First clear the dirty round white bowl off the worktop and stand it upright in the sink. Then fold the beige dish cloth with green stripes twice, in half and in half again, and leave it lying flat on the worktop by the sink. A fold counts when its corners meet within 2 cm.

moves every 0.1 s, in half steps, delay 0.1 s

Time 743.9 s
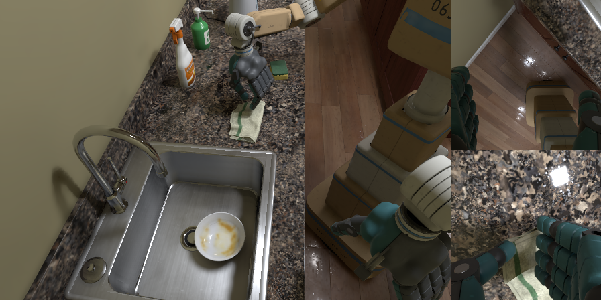C551 R508683465511599494586487450028t500471680i543525683m514525683r486525683l457525683e565632520 L563654299500600500442500581156t500597680i543407683m514407683r486407683l457407683e633614337

Rt500499500i500500501m500500501r500500501l500500501
R501496501500500497500t500504499i500498500m500498500r500498500l500498500
R500498506494500489500t500499500i500501500m500501500r500501500l500501500
R498502509488500481500t500505499i500498499m500498499r500498499l500498499
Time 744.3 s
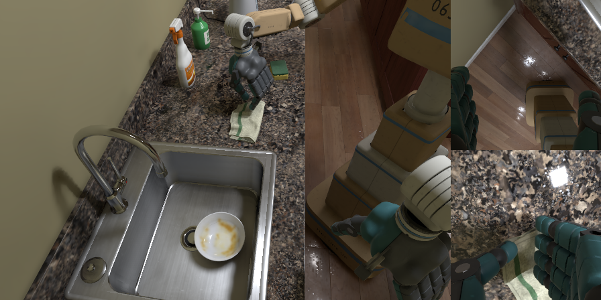C551 R509683465513599493585485450025t500474679i543524684m514524684r486524684l457524684e565632520 L563654299500600500442500581156t500597680i543407683m514407683r486407683l457407683e633614337

R498504509491500483500t500500501i500499500m500499500r500499500l500499500
R500504506t500501500
R504506504t500503500i500498500m500498500r500498500l500498500
R506506503500502503500t500499501i500500501m500500501r500500501l500500501
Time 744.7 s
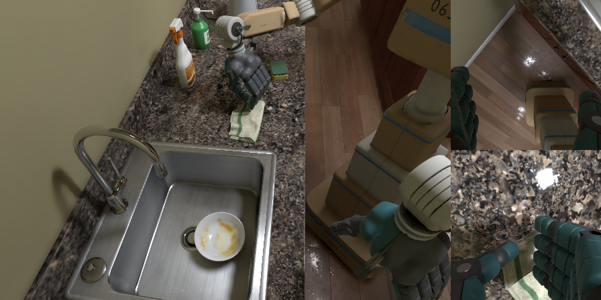C551 R508684466523597488583474451023t500475679i543523683m514523683r486523683l457523683e562630520 L562654300500600500442500581156t500597680i543407683m514407683r486407683l457407683e633614337

R506504503502502504500
R503504503502500504500i500501500m500501500r500501500l500501500
R500502500
R500498497502500504500
